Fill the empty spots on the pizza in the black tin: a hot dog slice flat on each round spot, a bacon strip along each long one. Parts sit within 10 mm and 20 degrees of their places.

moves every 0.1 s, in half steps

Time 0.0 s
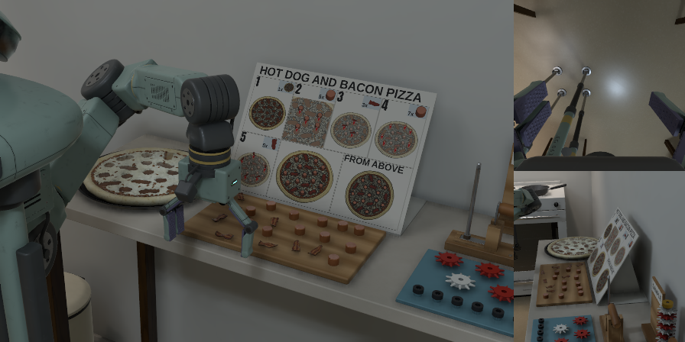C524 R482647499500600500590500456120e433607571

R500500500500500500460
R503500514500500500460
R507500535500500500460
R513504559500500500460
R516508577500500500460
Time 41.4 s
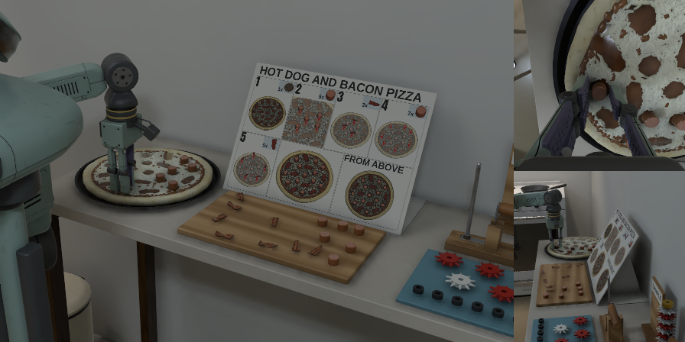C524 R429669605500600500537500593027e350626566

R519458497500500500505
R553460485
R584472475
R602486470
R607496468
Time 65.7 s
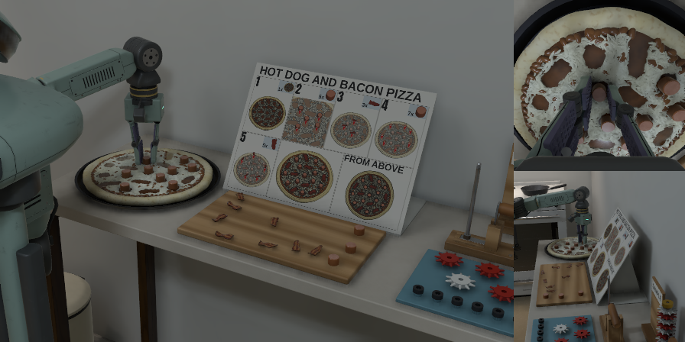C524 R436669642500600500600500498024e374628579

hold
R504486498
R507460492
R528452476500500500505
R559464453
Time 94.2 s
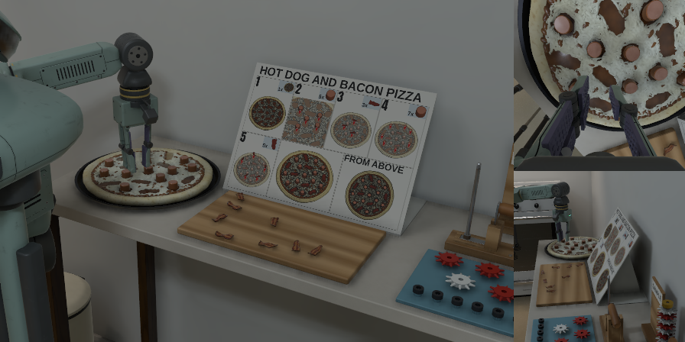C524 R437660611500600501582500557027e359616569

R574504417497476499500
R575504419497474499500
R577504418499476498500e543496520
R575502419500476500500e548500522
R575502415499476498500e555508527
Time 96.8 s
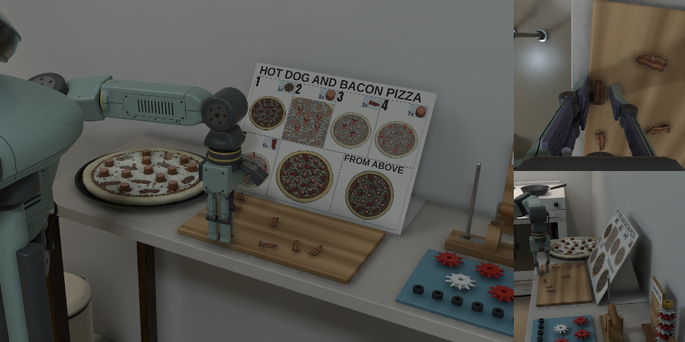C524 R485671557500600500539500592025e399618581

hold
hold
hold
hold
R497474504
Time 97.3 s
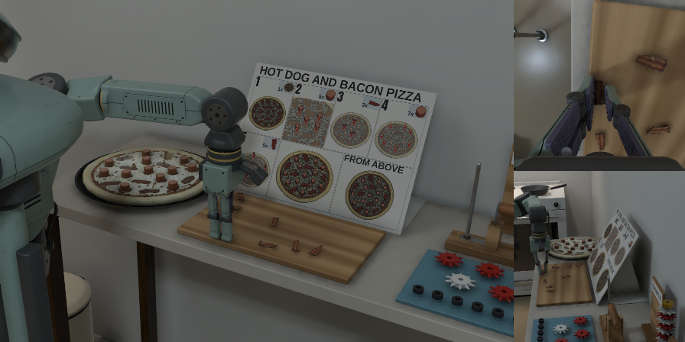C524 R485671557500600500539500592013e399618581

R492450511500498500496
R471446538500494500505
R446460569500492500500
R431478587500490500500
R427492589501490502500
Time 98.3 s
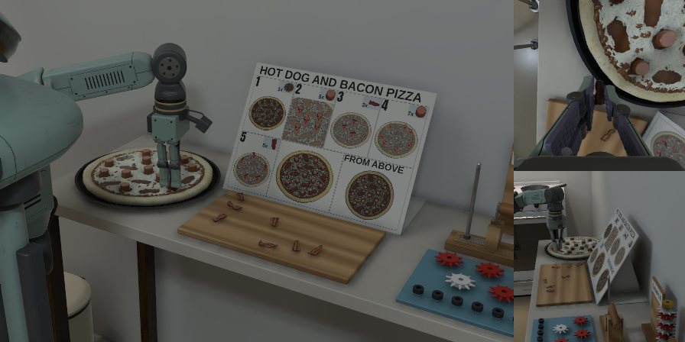C524 R455660595500600499524501597013e370621576

R430504581501490502500
R427512580501490502500
R429518574500492500500e464494479
R443520562502492499500e471486479
R461514546503494501500
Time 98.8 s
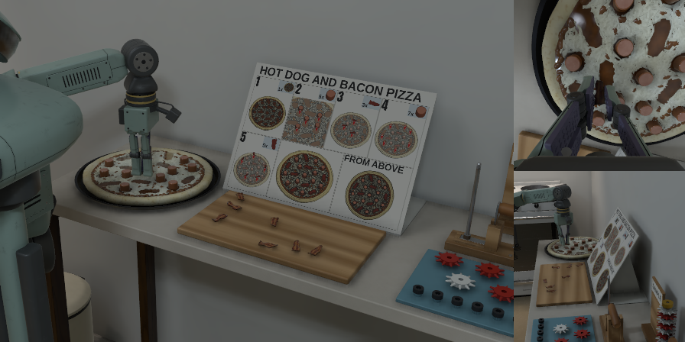C524 R439663612500600499517501599013e361621572

R481508524
R495504507
hold
hold
R501514502
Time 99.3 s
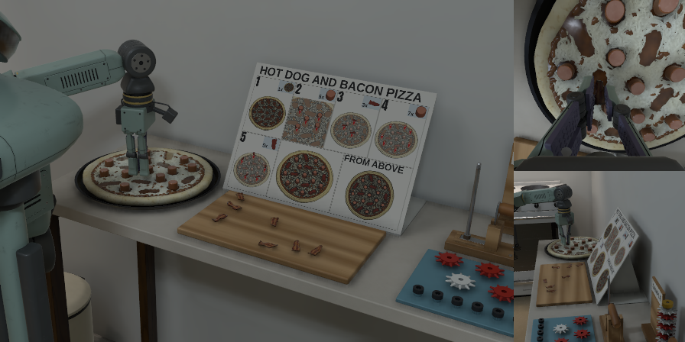C524 R436665615500600500516500599013e360622571

R498526501
R497528499
R497518499
hold
hold
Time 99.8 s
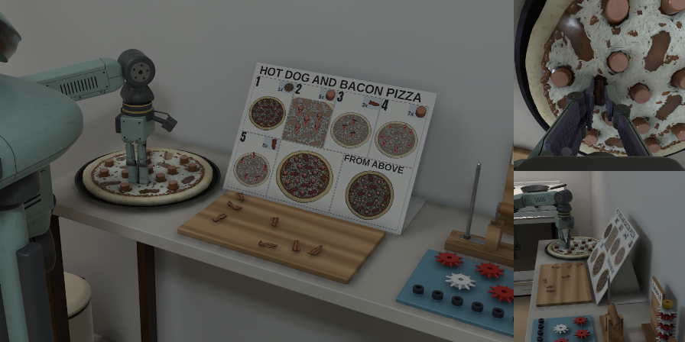C524 R436670615500600500516500599013e359624571

hold
R500500500500500500514
R500500500500500500507
hold
hold
R501488497
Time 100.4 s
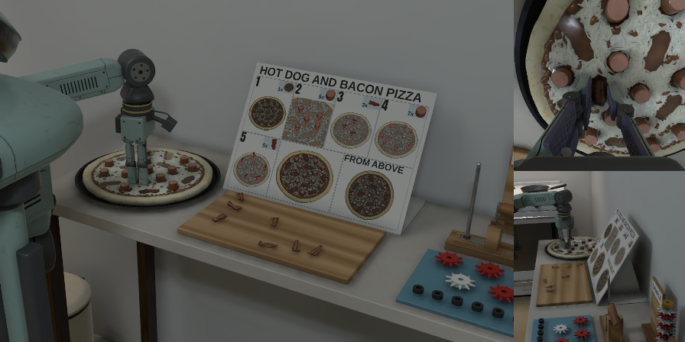C524 R436669615500600500516500599020e359624571

R503464494
R523452479500502500506
R549456456500504500500
R568472436500506500500
R575484428500506500500
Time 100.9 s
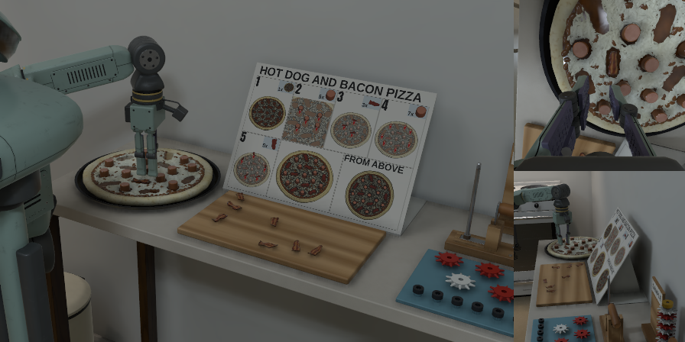C524 R444660607500600500518500598026e364618572

R580494425500506500500
R582500429
R586502427499504498500
R586500422499506498500
R582498424499506498500
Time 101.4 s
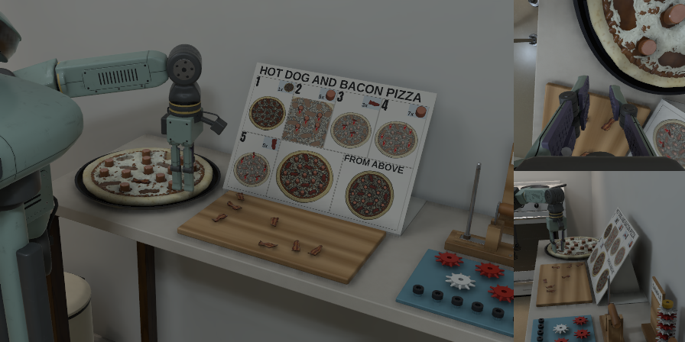C524 R466660587500600500523500597026e378614576

R583502426499506498500
R584504428498506501500
R579502428498506501500e585514518
R581500427499506498500e588520516
R580504430499506498500e587506506
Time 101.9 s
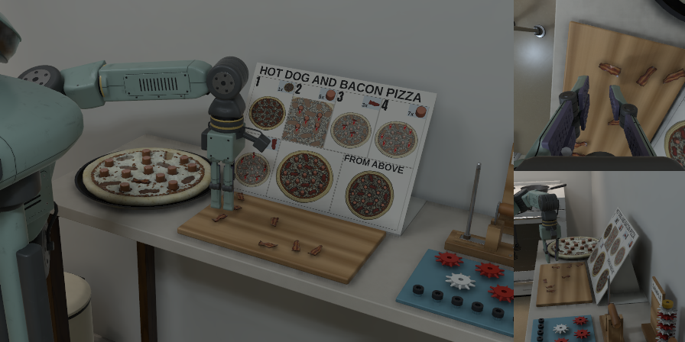C524 R488660568499600500528501596026e400614580

R581512427e591496497
R579520426500506500500
R566526437
R551522452501504497500
R532514471
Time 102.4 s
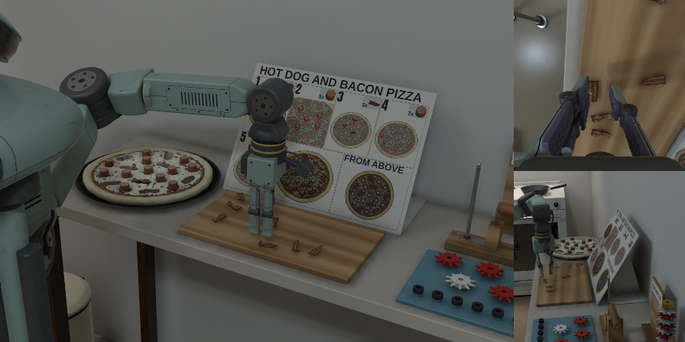C524 R506665551499600500532500595026e421613578

hold
R504502498
hold
hold
R495516498500488500500
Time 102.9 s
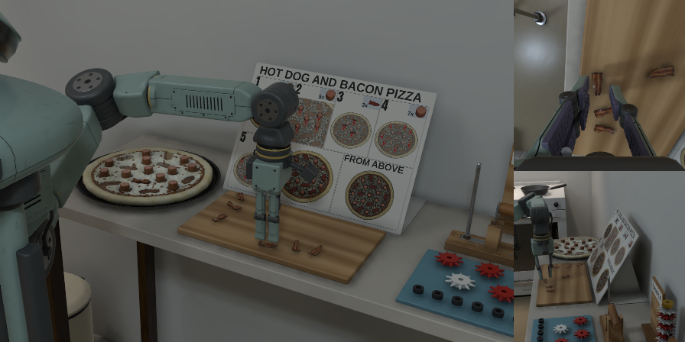C524 R508665549500600500533500595026e422614578

R492528498500478500500e496520509
R495526498500482500500e500532513
R500516500500494500483e504530512
R500508500
R500506500500500500500
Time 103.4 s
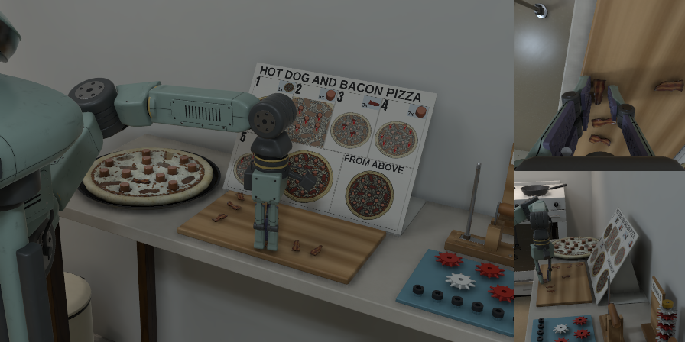C524 R507671549500600500522500597018e422619580

hold
hold
R497480504
R491458509
R470448532
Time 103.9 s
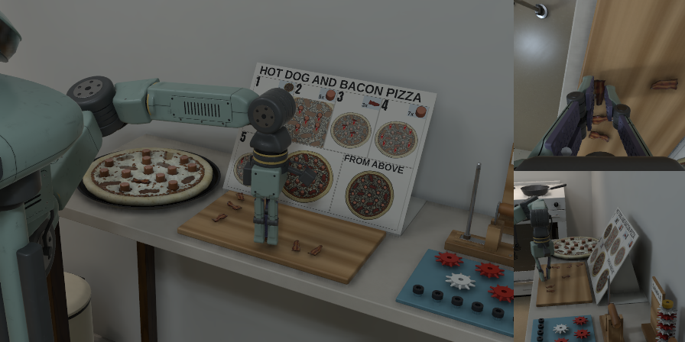C524 R506667550500600500522500598013e421617579

R449454557500502500500
R435474573498504501500
R430490576
R426500578501502502500
R422502578501502502500
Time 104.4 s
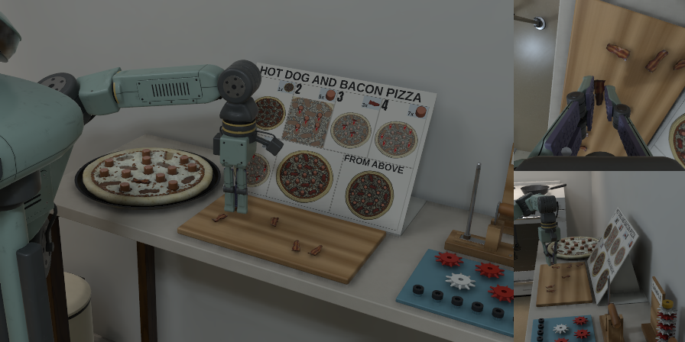C524 R490660568500600500524500597013e402618582

R420500579500504500500
R421498581
R423498582501502502500
R426498583501502502500e432492482
R425498581501502502500e437488479
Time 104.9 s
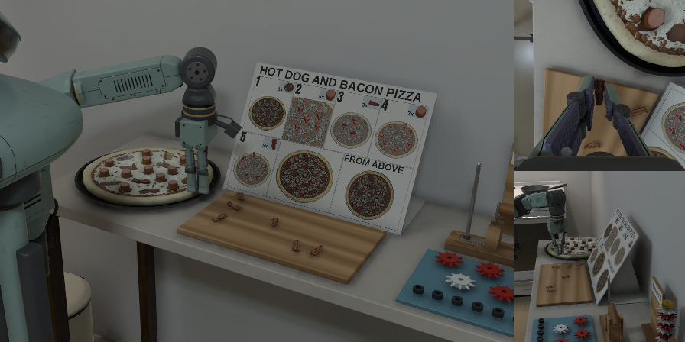C524 R470660589500600499527501596013e382621580

R423498580501502502500e442496481
R425500576500504500500e450510486
R422500575e452514487
R421500572e456510485
R419502573503502501500e458486477
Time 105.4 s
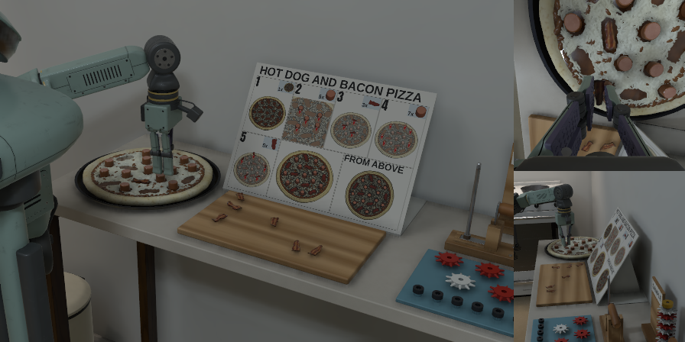C524 R451660607500600499529501596013e368623576

R424502575503504501500e468482479
R428502577
R433510574500502500500
R434518572501502502500
R447520558
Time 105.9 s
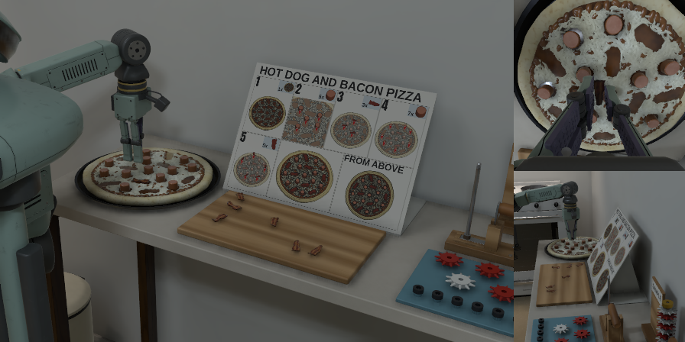C524 R430662629500600499531501595013e363623573

R465516541
R484510522
R495504507500502500500
hold
R502498499500500500500
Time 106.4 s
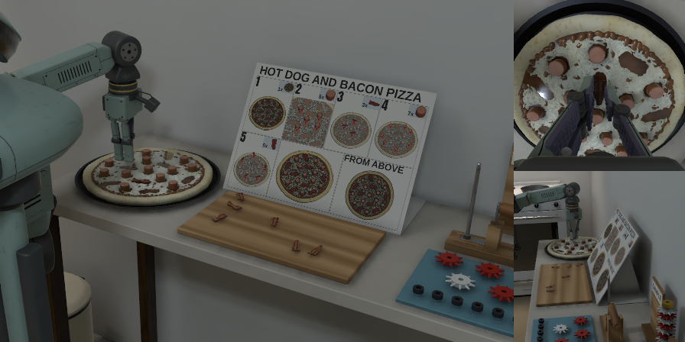C524 R425664634500600499532500595013e362624573

R502502499
R504516498
R504530498
R504530500
R503520501
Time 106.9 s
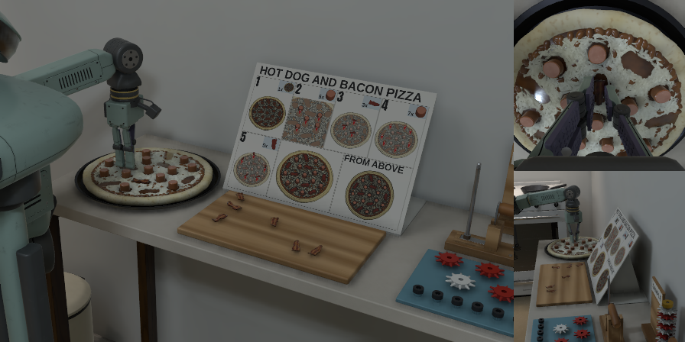C524 R426669634500600499532501595013e362626574

hold
R500504500
hold
R500502500
R500502500500500500514
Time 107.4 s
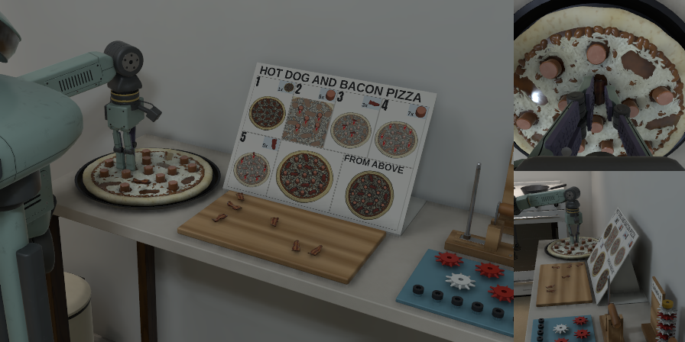C524 R426670634500600500532500595013e361627574

R500502500500500500507
hold
hold
R502494499
R505472497500502500500
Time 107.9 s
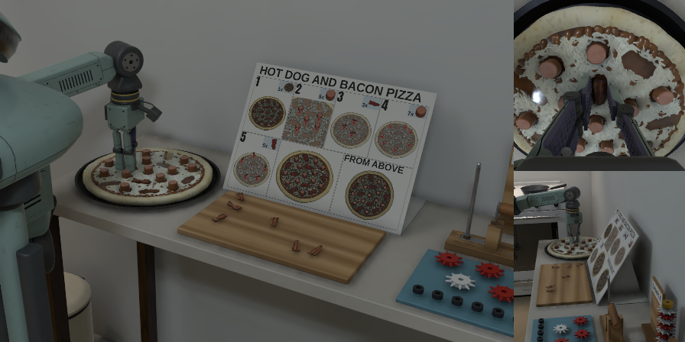C524 R426669634500600500532500595021e361627574

R513448491500506500506
R541446471500512500500
R568466450500520500500
R586484440500522500500
R590496438500524500500
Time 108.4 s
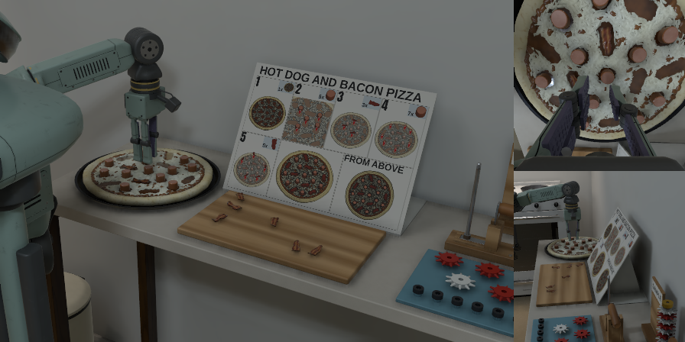C524 R439660625500600500544500590027e367622575

R591500438500524500500
R593502432500522500500
R594500429500524500500
R589500434497524499500
R591502433497524499500
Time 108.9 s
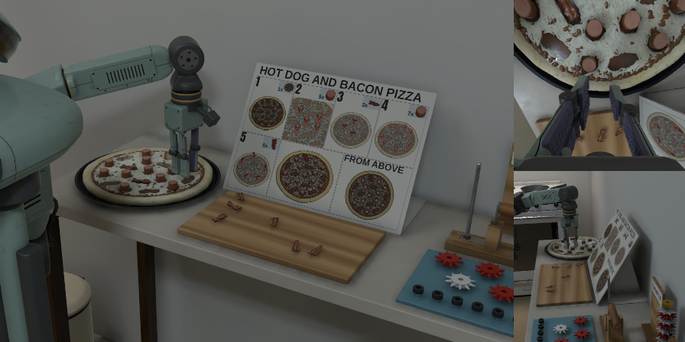C524 R465660606500600500564500577027e380620579

R592508435499522498500
R590514438500522500500
R583520444500522500500
R569524454499518498500
R550522466499514498500
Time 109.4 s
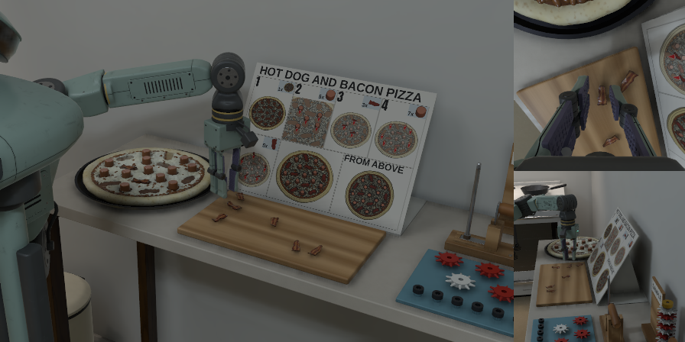C524 R485664592499600500576501565027e397621582

R524512485
R509504495
R500500500
hold
R500502500
R502514499
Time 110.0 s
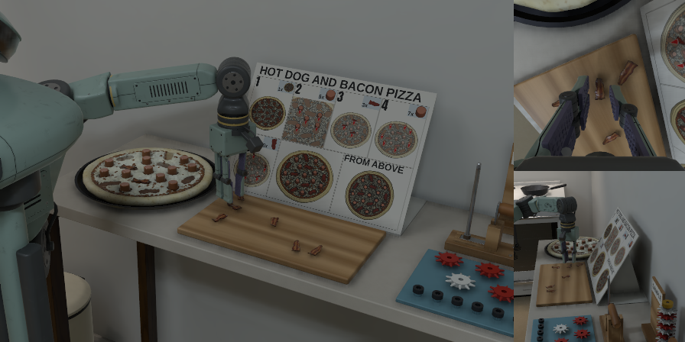C524 R488666590500600500578500563027e400621583

R503526496
R503526496
R501516497500500500483
R501510497
hold
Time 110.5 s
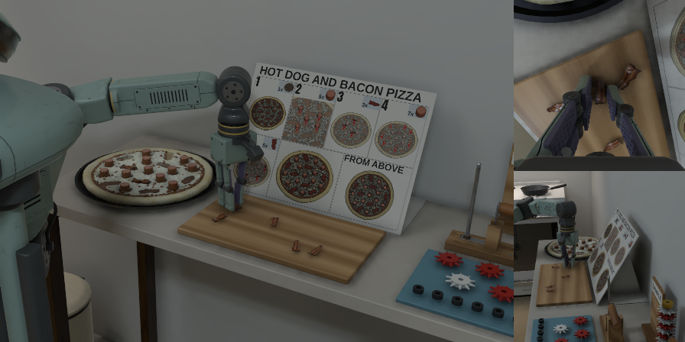C524 R489671589500600500578500563016e400623583

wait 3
R500500500500500500496
R500500500500500500505
hold
hold
R495474503
R486448512500498500500
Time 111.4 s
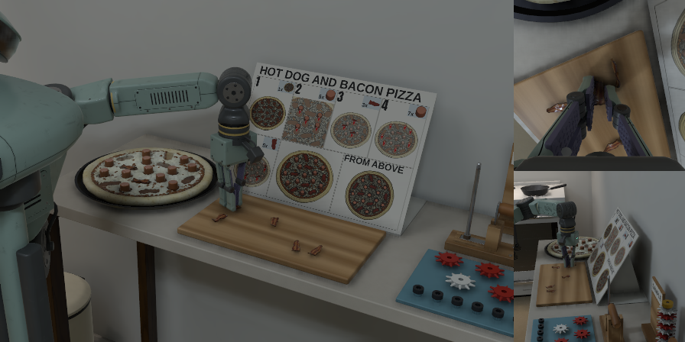C524 R489671589500600500578500563013e400623583

R468444538500492500500
R448460564500488500500
R433482583500486500500
R428496591500486500500
R427502589500486500500
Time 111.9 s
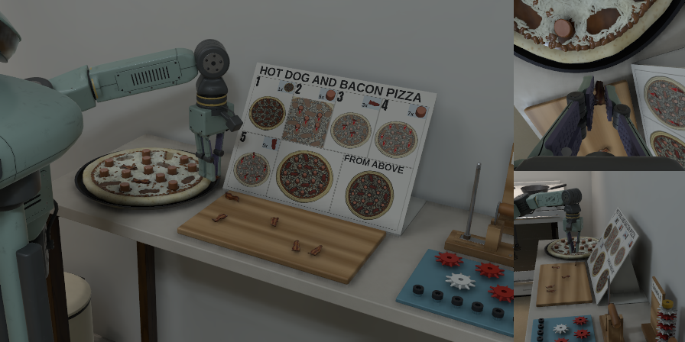C524 R475660606500600499571500570013e390620581

R427500589501486502500
R426498587501486502500
R428500586501486502500
R428508586503486501500
R429516583503486501500
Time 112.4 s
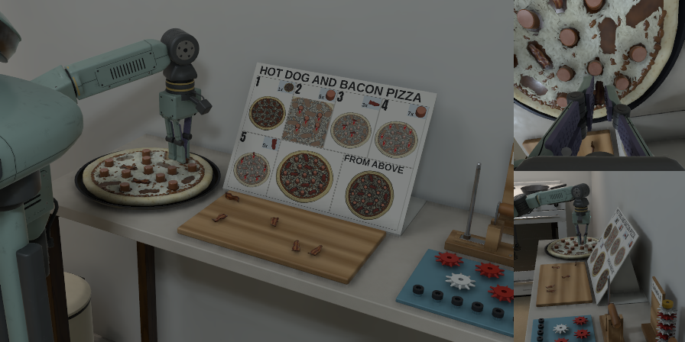C524 R456661629500600499562501579013e383622581

R441518568502488499500
R461514546500492500500
R481508524
R495504507
hold
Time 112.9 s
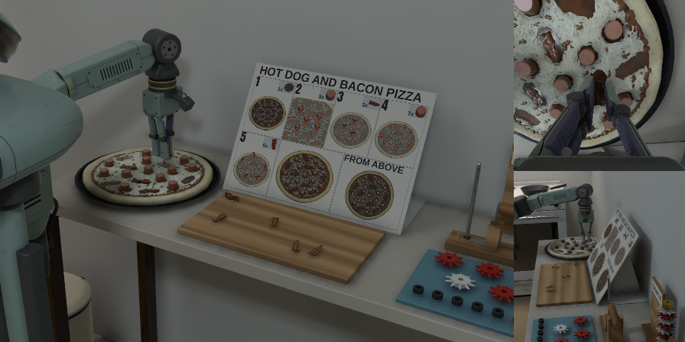C524 R447664640500600499557501582013e382624581

hold
R503516501
R503532501
R500532500
R499520498
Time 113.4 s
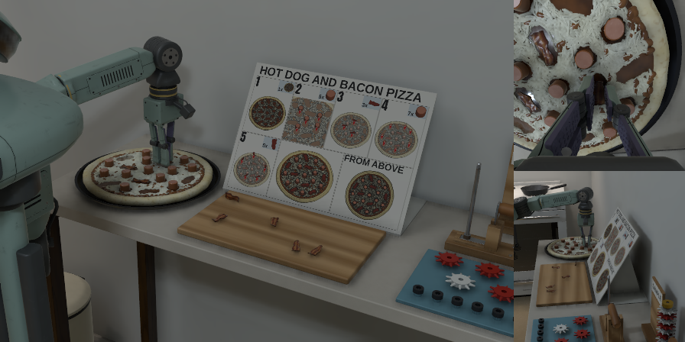C524 R447669640500600499557501582013e381627581

R499510498502500499500
R500504500
hold
hold
R500500500500500500514
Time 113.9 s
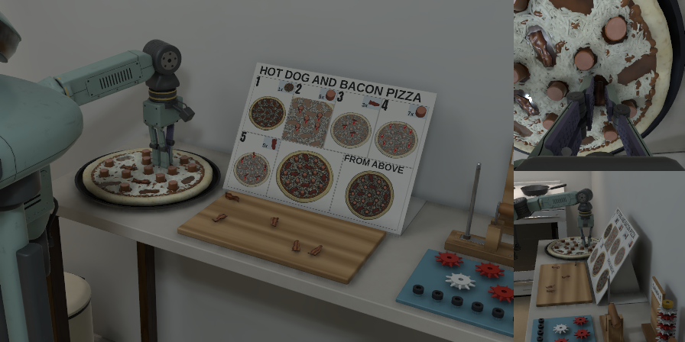C524 R447670640500600500557500582013e380627581

R500500500500500500507
hold
hold
R502496499
R505476497500504500500
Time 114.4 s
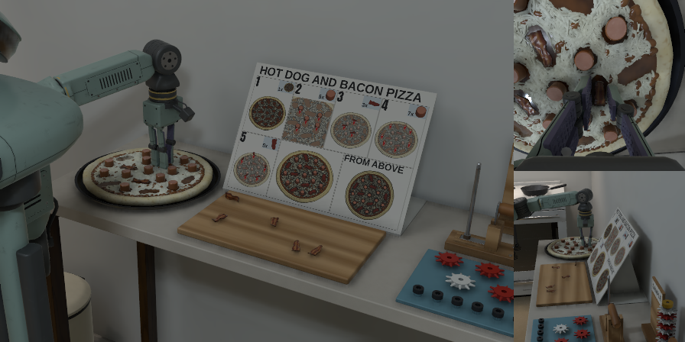C524 R447670640500600500557500582020e380627581

R510454490500508500506
R530452468500520500500
R553462442500530500500
R569478429500536500500
R574488426500538500500
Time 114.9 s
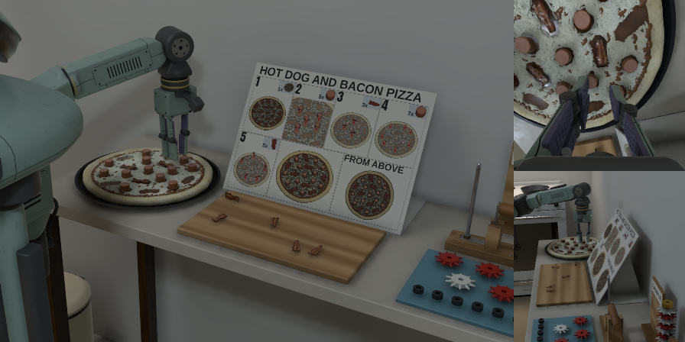C524 R457660629500600500572500569026e384622581

R577498427498538501500
R580502430498536501500
R589504432498538501500
R588506439499538498500
R585518443499536498500
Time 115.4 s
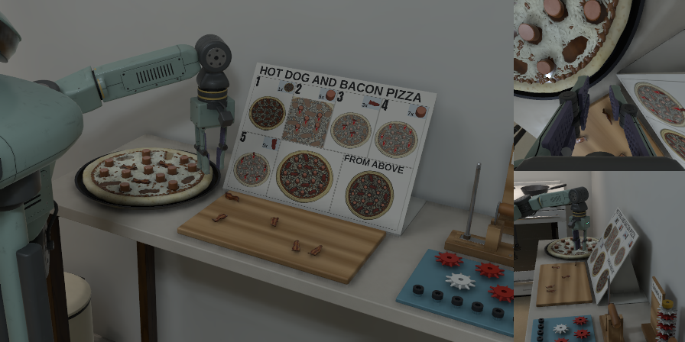C524 R479660611500600500591500541026e396622583

R580526446500534500500
R567528455500528500500
R545520469499520498500
R522512486499512498500
R507504496
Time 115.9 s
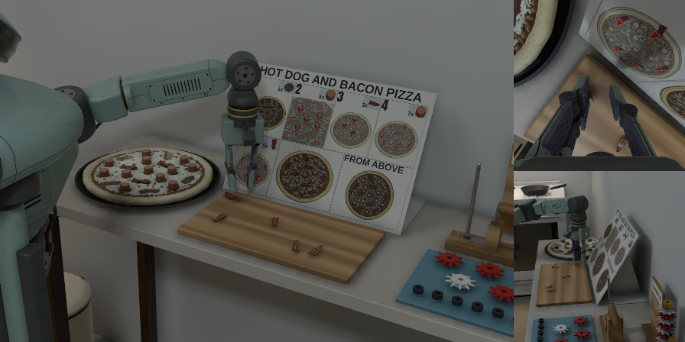C524 R493666601500600500598500520026e407625584

hold
hold
R499482498500496500500
R497468495500490500500
R494472492500480500500
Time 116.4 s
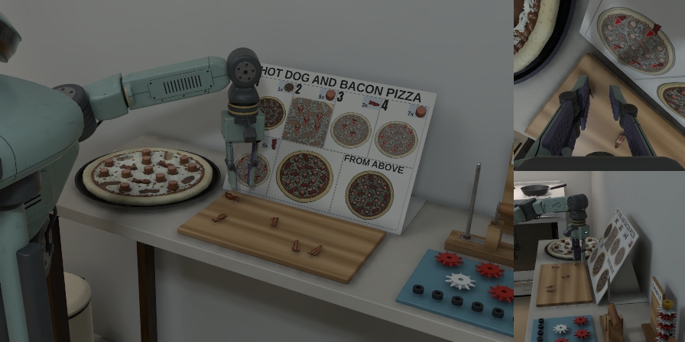C524 R493663601500600500597500522026e407623583

R490488494500470500500
R488500495500464500500
R487502493500462500500
R490504494500462500500
R493506495500460500500
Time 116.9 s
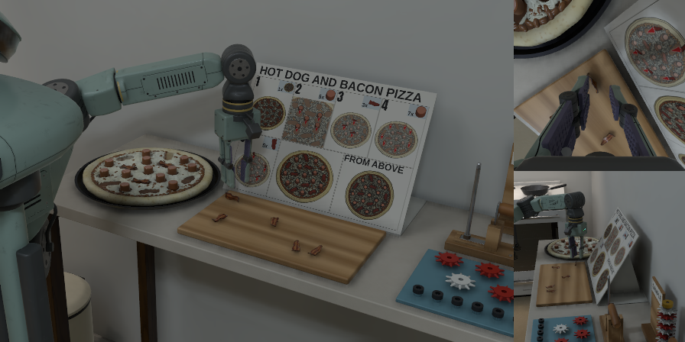C524 R490661599500600500586500551026e404621583

R495510496500462500500
R495510496500462500500
R494510497500464500500
R494510497500466500500
R496508497500472500500
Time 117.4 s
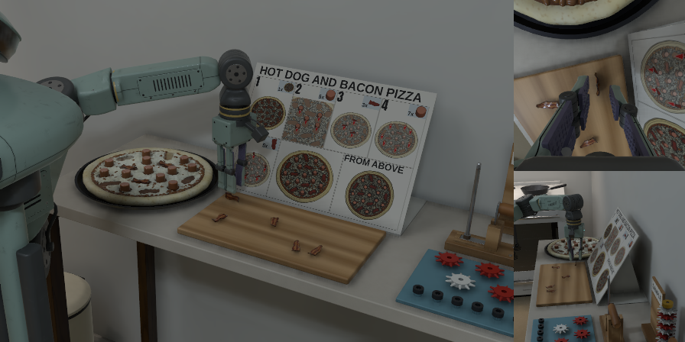C524 R489664598500600500566500575026e401620582

R499504498500480500500
R500502500500490500500
hold
hold
R501512502
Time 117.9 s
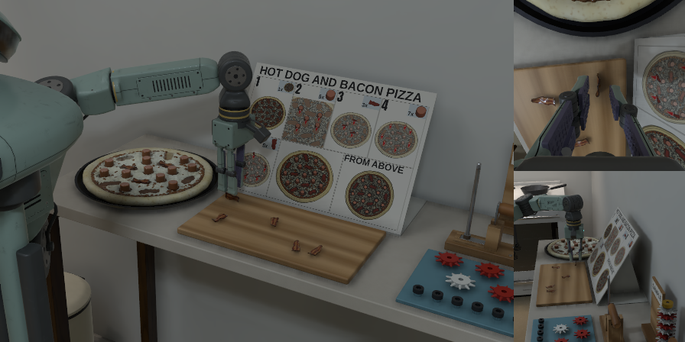C524 R489665598500600500556500583026e401619582

R502522504
R502524504
R504516503
R505506504
R505500509
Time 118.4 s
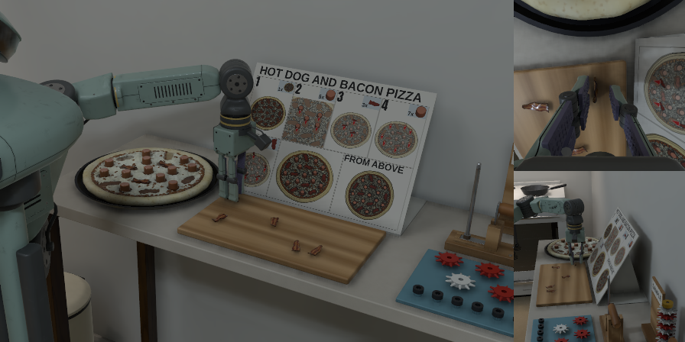C524 R489669599500600500556500583026e401621583

R506498511
R507496510
R507496510
R507496510
hold
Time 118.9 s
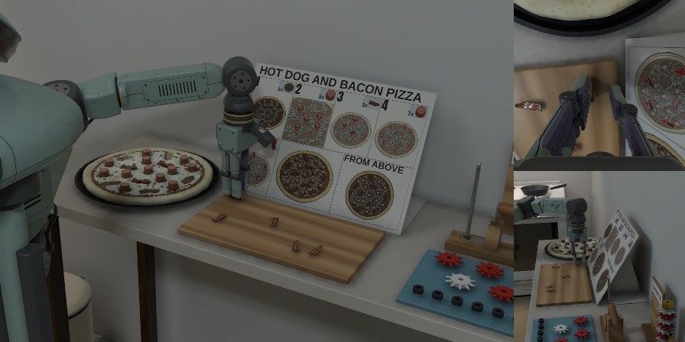C524 R491668602500600500556500583026e404621583

hold
hold
R501488502500504500500
R501480502500510500525
R500484500500522500500
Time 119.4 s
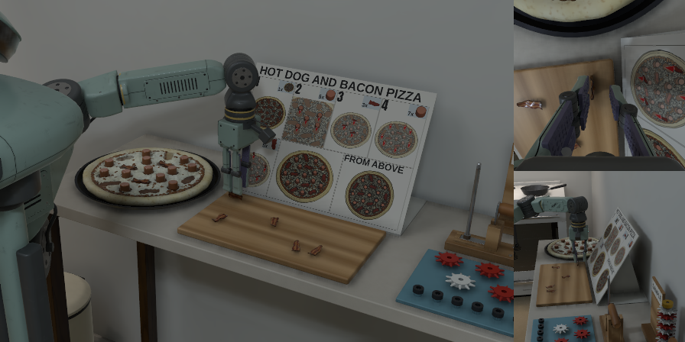C524 R491666602500600500559500581027e404621582

R498494496500532500500
R498500496498536501500
R498500496500536500500
R498500496500536500500
R498500496500536500500
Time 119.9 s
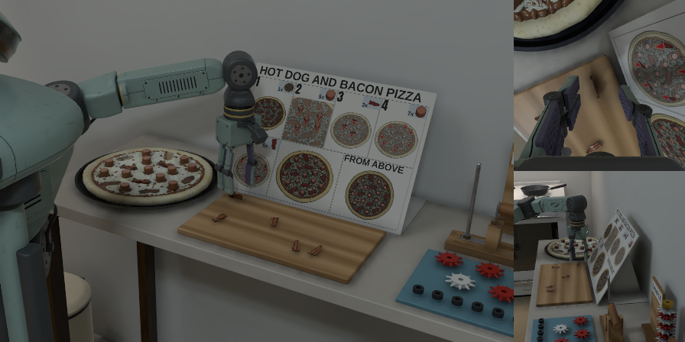C524 R491665601500600500581500558051e404622583

R498500496500536500500
R498500496500538500500
R498500496500538500500
R498500496500536500500
R498500496500536500500
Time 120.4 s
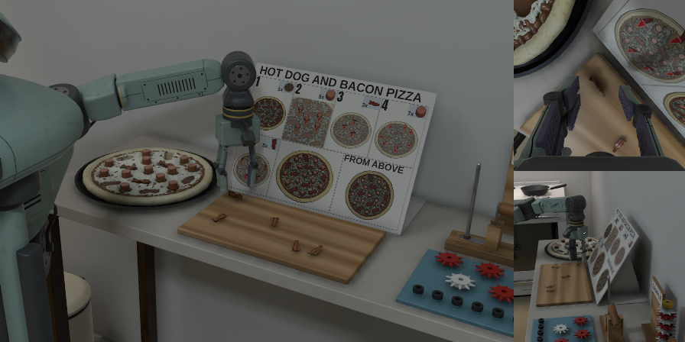C524 R490665600500600500596500528051e404624583

R498500496500538500500
R499500498500536500500
R499500498500536500500
R498500496500536500500
R496500497500538500500e497494499
